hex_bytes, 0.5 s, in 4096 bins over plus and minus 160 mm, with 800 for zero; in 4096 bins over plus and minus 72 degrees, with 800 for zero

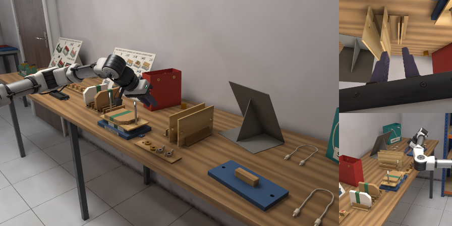R -75 365 1029, 51 75 43, -79 21 57, 25. Base. Camera 550, 0 37 93, 100 1 0

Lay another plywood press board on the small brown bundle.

82162589F79B879966C4D800800800
